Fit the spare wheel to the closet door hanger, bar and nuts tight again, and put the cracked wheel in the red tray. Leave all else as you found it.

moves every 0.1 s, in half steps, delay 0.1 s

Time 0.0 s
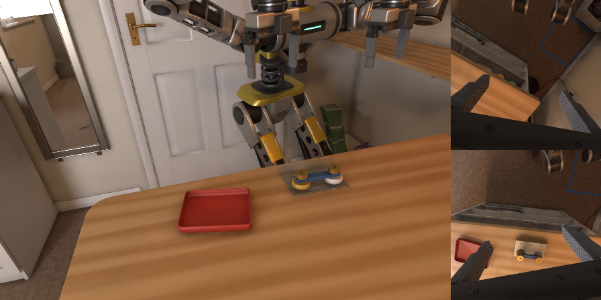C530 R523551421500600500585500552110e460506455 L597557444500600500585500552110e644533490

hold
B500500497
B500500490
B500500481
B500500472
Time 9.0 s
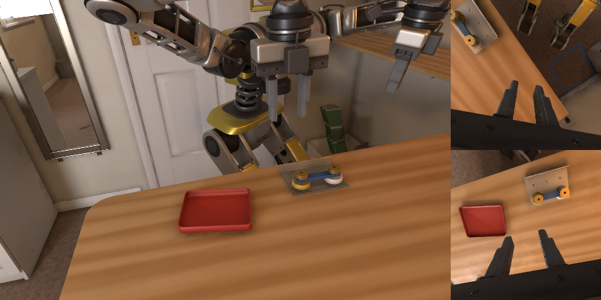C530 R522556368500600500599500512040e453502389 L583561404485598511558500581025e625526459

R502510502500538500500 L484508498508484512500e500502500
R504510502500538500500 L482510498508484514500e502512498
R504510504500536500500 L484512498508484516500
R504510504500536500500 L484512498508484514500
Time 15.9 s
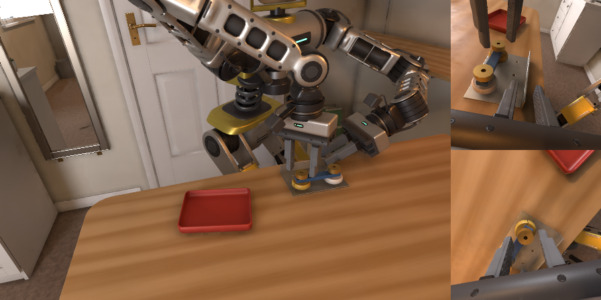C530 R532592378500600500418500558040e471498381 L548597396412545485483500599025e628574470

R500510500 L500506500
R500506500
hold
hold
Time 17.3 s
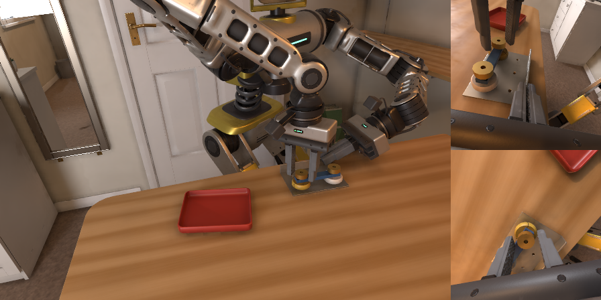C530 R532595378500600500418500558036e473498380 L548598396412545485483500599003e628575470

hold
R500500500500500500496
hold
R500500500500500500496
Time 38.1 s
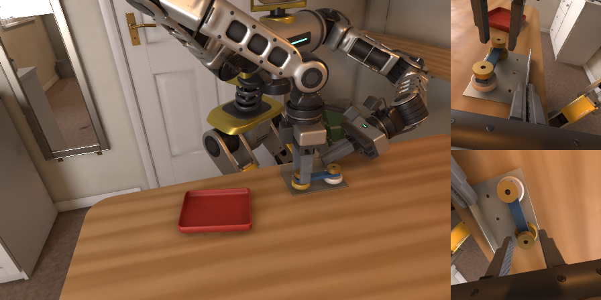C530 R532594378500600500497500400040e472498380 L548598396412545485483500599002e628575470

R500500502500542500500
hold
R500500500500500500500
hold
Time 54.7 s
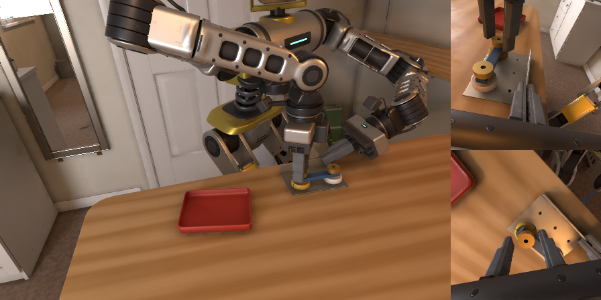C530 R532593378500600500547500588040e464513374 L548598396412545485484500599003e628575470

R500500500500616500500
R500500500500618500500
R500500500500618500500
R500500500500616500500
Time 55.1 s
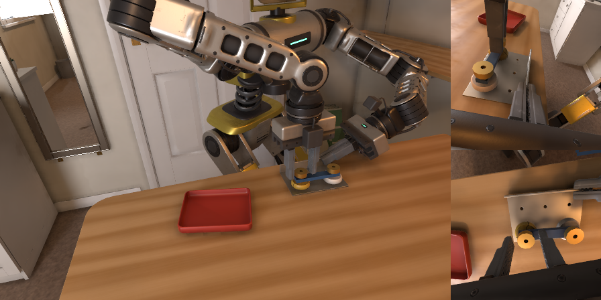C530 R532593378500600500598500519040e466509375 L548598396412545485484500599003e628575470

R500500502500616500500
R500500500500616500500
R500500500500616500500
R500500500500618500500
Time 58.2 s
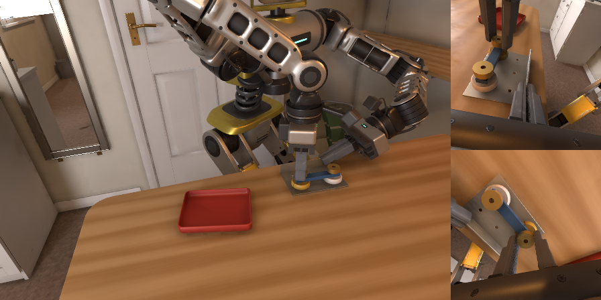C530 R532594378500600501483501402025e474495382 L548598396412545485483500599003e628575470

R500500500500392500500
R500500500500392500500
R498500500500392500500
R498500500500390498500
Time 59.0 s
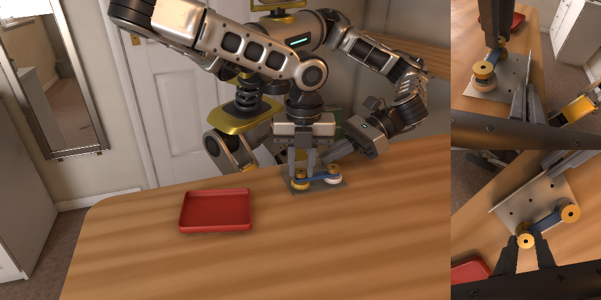C530 R532593378500600500600500491025e467507376 L547598397412545485484500599003e628575469

R500500500500390500500
R500500500500392500500
R500500500500392500500
R500500500500390500500
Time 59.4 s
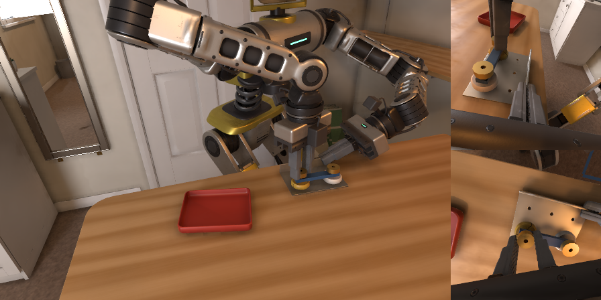C530 R532593378500600500573500568025e465511375 L547598397412545485484500599003e628575469

R498500500500416500500
R498500500500460500500
hold
hold
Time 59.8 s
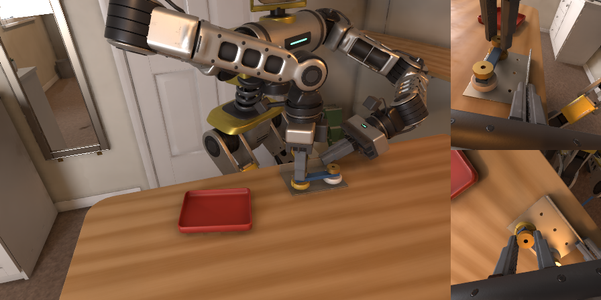C530 R532593378501600500532500595025e464513374 L547598396412545485484500599003e628575469

R500498500500500500500
R500496500
hold
hold
R500500500500500500515
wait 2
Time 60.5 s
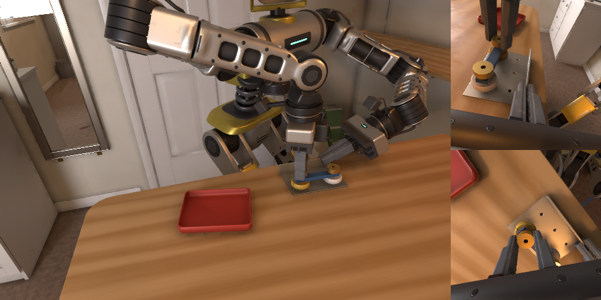C530 R532593378501600500532500595027e464513374 L547598396412545485484500599002e628575469

hold
hold
R500500500500522500500
R500500500500570500500
R500500500500604500500
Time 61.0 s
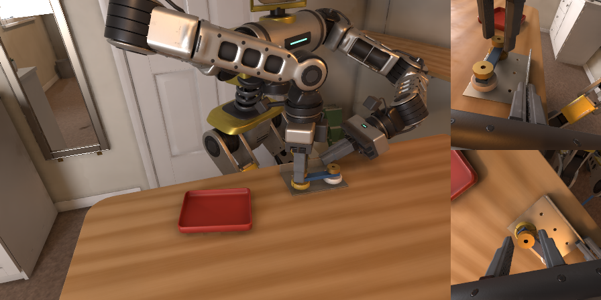C530 R532593378501600500538500592040e464513374 L548598396412545485484500599003e628575470

R500500500500614500500
R500500500500618500500
R500500500500618500500
R500500500500616500500
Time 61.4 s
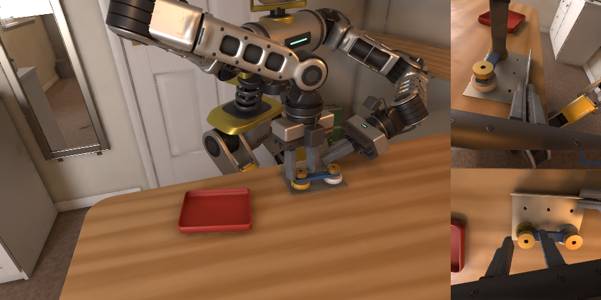C530 R532593378500600499594500533040e466509376 L548598396412545485484500599003e628575470

R500500500500616500500
R500500500500618500500
R500500500500618500500
R500500500500616500500
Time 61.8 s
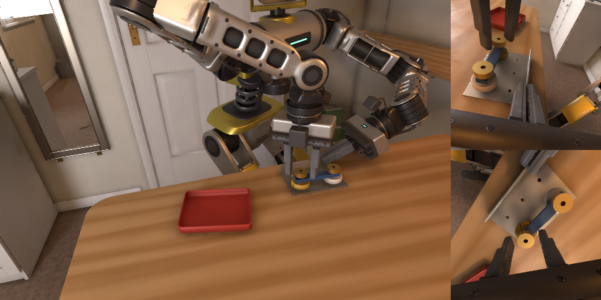C530 R532593378499600500585500447040e469503377 L548598396412545485484500599003e628575470

R500500500500616500500
R500500502500616500500
R500500502500616500500
R500500500500594500500
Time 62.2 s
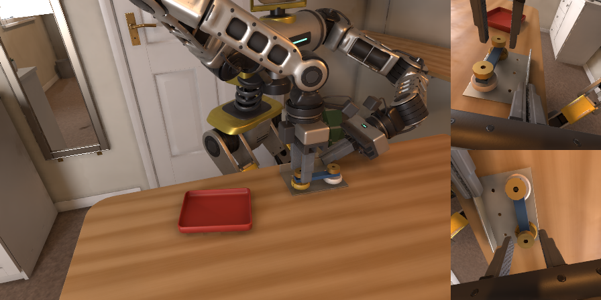C530 R532593378499600500511501401040e473497380 L548598396412545485484500599003e628575470

R500500498500548500500
hold
hold
hold
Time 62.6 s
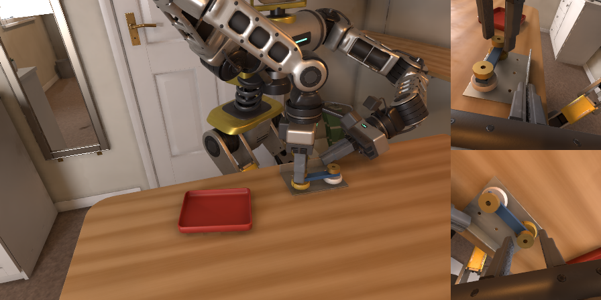C530 R532593378499600501468501405040e475494382 L548598397412545485483500599003e628575470

hold
R502500502500500500496
hold
R500500500500500500496
hold
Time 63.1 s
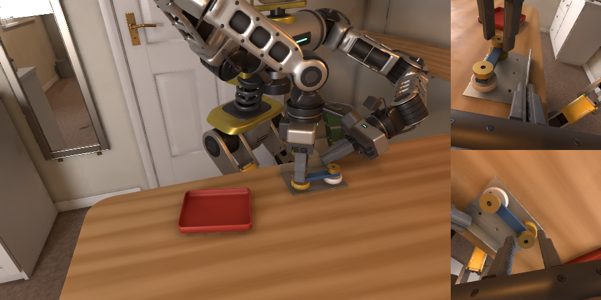C530 R532593378499600501468500405036e475494382 L548598397412545485484500599002e628575470

R500500500500500500496
hold
R500500500500500500496
hold
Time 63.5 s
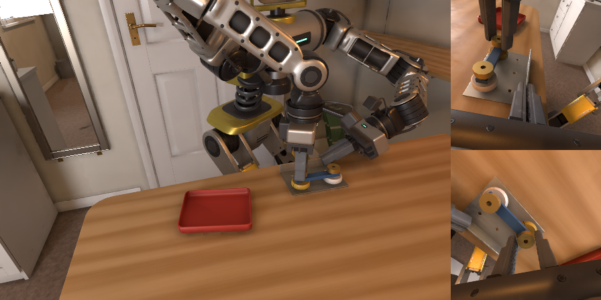C530 R532593378499600501468501405028e475494382 L548598397412545485484500599003e628575470

R500500500500500500496
hold
R500500500500500500496
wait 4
R500500500500478500500
R500500500500434500500
R500500500500404500500
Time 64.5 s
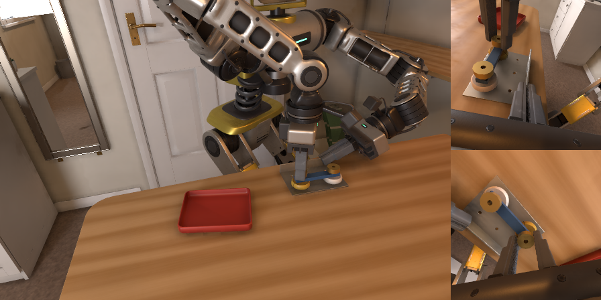C530 R532593378499600501475500403025e475495382 L548598397412545485484500599003e628575470

R500500500500394500500
R498500500500392500500
R498500500500390500500
R498500500500390500500
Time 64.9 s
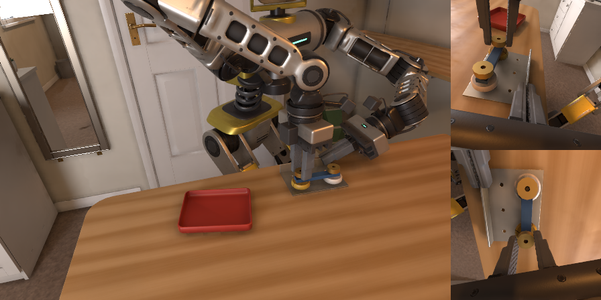C530 R532593378499600500550500413025e470501379 L548598397412545485483500599003e628575470

R500500500500392500500
R500500500500392500500
R500500500500390500500
R500500500500390500500
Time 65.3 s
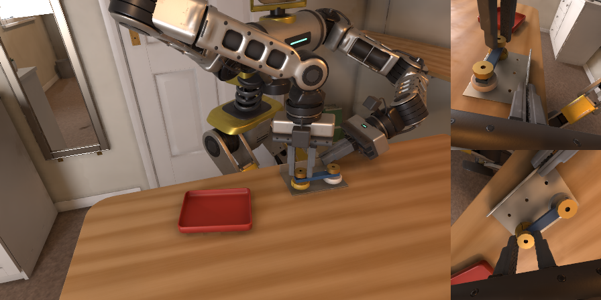C530 R532593378500600499598500479025e467506376 L547598397412545485484500599003e628575469

R500500500500390500500
R500500500500392500500
R500500500500392500500
R500500500500390500500
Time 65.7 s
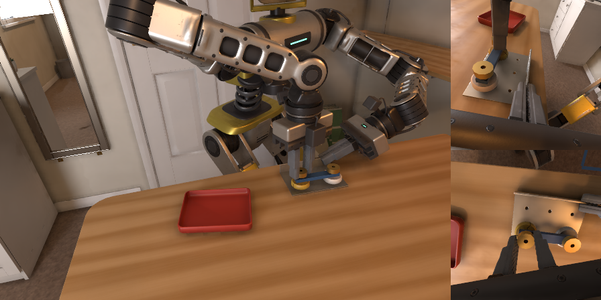C530 R532593378500600499581500559025e465511375 L547598397412545485484500599003e628575470

R500500500500412500500
R500500500500456500500
hold
hold
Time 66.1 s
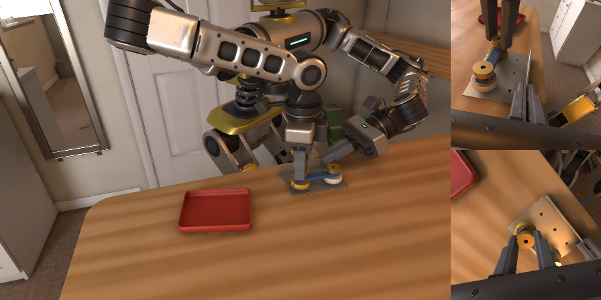C530 R532593378501600499532500595025e464513374 L547598397412545485484500599003e628575470

R500498500
R500496500
hold
hold
R500500500500500500515
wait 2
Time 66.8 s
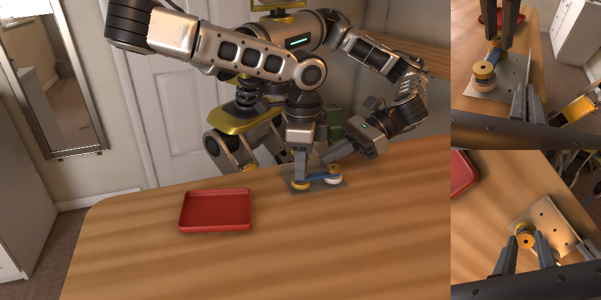C530 R532593378501600499532500595040e464513374 L548598396412545485484500599002e628575470

hold
hold
R500500500500518500500
R500500500500564500500
R500500500500602500500
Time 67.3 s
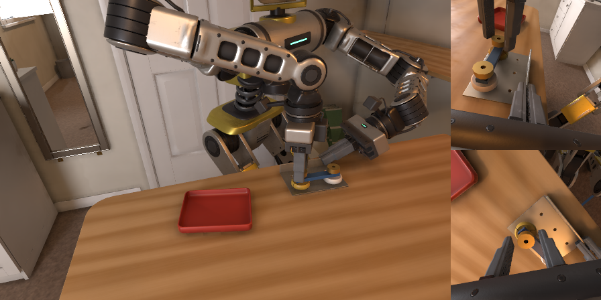C530 R532593378501600499537500593040e464513374 L548598396412545485484500599003e628575470

R500500500500616500500
R500500500500618500500
R500500500500616500500
R500500500500616500500
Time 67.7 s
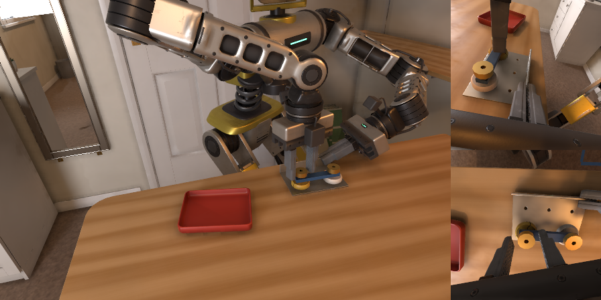C530 R532593378500600499594500535040e466508376 L548598396412545485483500599003e628575470

R500500500500618500500
R500500500500618500500
R500500500500616500500
R500500500500616500500
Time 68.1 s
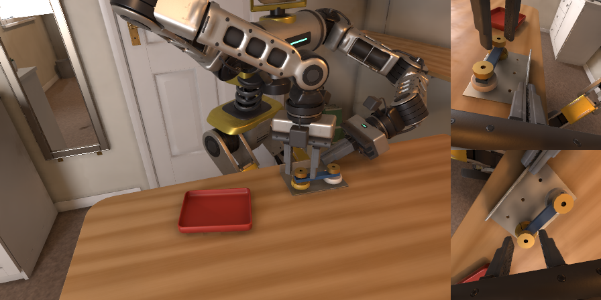C530 R532593378499600499586501448040e469503378 L548598396412545485484500599002e628575470

R500500500500616500500
R500500502500616500500
R500500502500618500500
R500500500500598500500
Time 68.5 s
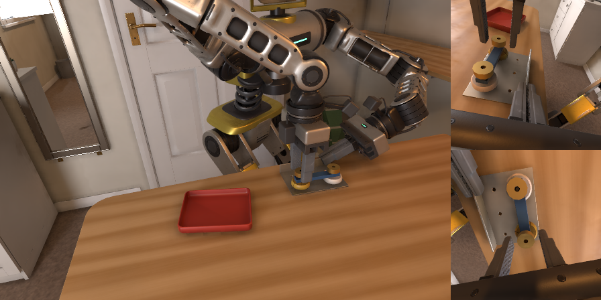C530 R532593378499600501513501401040e473497380 L548598396412545485483500599003e628575470

R502500498500552500500
hold
R500500502
hold
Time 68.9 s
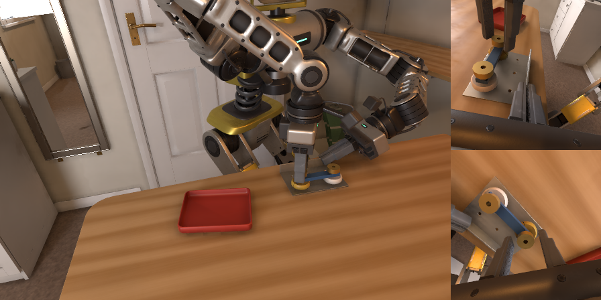C530 R532593378499600501468501405040e476494382 L548598396412545485483500599003e628575470

hold
R500500500500500500496
hold
R500500500500500500496
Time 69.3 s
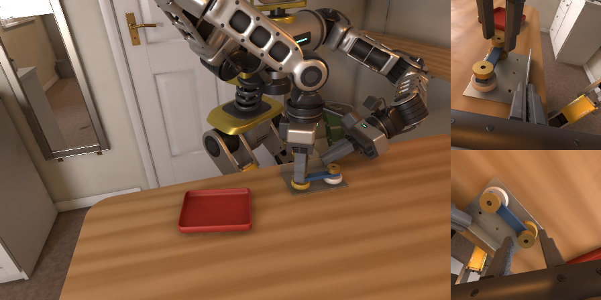C530 R532593378499600501468501405036e476494382 L548598397412545485483500599002e628575470

hold
R500500500500500500496
hold
R500500500500500500496
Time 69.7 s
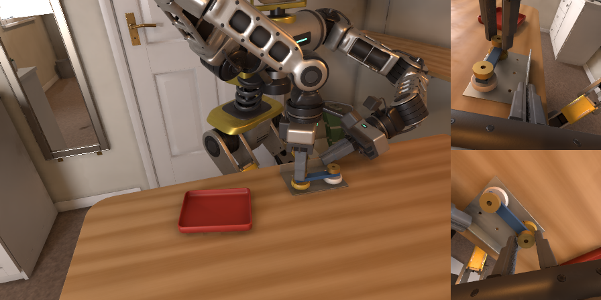C530 R532593378499600501468501405028e475494382 L548598397412545485483500599002e628575470

hold
R500500500500500500496
hold
R500500500500500500496
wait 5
R500500500500482500500
R500500500500440500500
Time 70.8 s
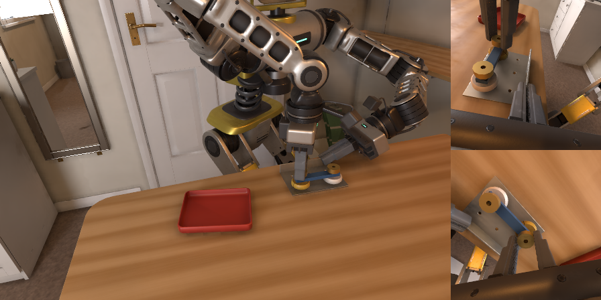C530 R532593378499600501468501405025e475494382 L548598397412545485484500599003e628575470

R500500500500406500500
R500500500500392500500
R500500500500390500500
R500500500500392500500
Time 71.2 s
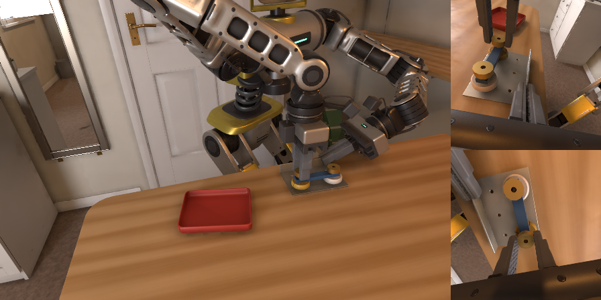C530 R532593378498600500539500408025e471501379 L548598397412545485484500599003e628575470

R500500500500392500500
R500500500502390500500
R500500500502390500500
R500500500500392498500
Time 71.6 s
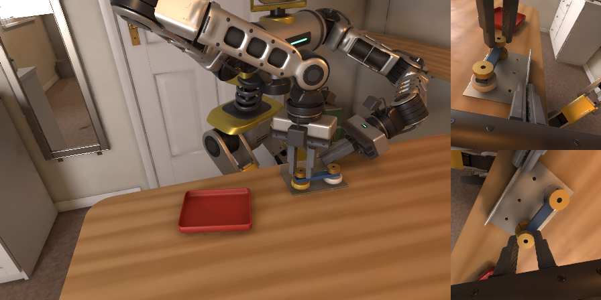C530 R532593378499600499591501458025e468505377 L548598397412545485484500599003e628575470

R500500500500392500500
R500500502500390500500
R500500500500390500500
R500500500500392500500
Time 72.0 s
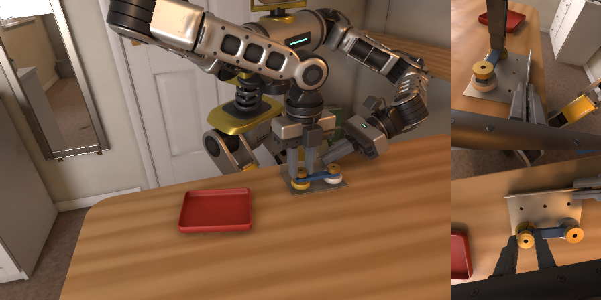C530 R532593378500600499592500539025e465509375 L548598397412545485484500599003e628575470

R500500500500392500500
R500500500500408500500
R500500500500452500500
R500500500500486500500
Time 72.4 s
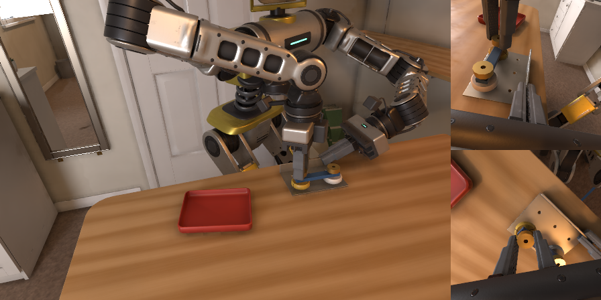C530 R532593378501600500534500594025e464513374 L548598397412545485484500599002e628575470

hold
hold
R500498500
R500496500
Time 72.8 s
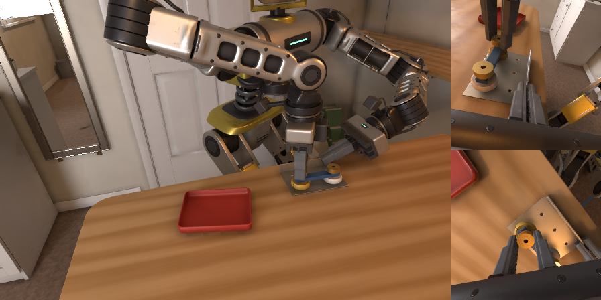C530 R532593378501600500532500595025e464513374 L548598397412545485484500599002e628575470

hold
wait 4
R500498500
hold
R500498500
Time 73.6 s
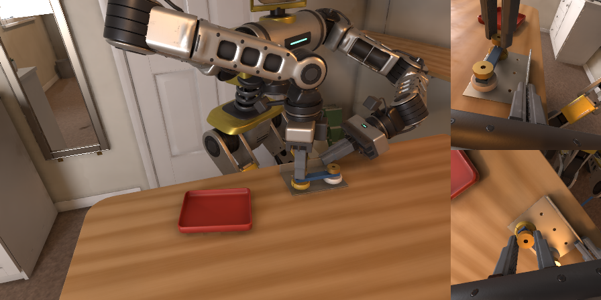C530 R532593378501600500532500595025e463513374 L548598397412545485484500599002e628575470

R500498500
R500498500
R500498500
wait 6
R500496500500500500490
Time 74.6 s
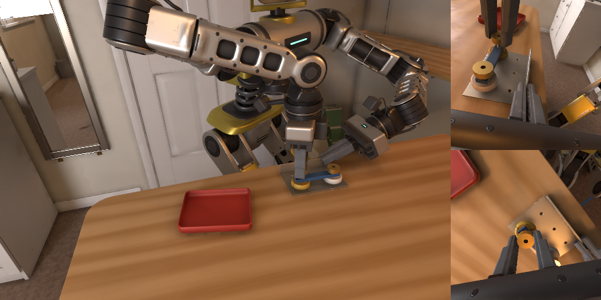C530 R532592378501600500532500595025e463513375 L548598397412545485484500599002e628575470

R500492500
R500488500
R500486500500502502500
R500484500500506502500
